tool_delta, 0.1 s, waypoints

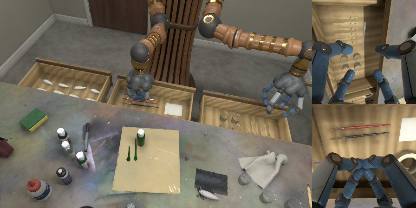R -26 845 705, 1 100 0, 54 0 -84, 7, tips 0 -16 173, 11 -5 173, -1 11 173, -11 0 173. L 604 746 588, -6 97 -25, 54 -18 -82, 75, tips 0 47 179, 47 0 178, 0 -47 179, -47 0 179. Camera 985, 5 79 62, 100 -6 0

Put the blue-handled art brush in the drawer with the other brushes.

R499499565499500493493t500508495i485505490m501485490r515500490 L501500500500500502499t500500500i500500500m500500500r500500500
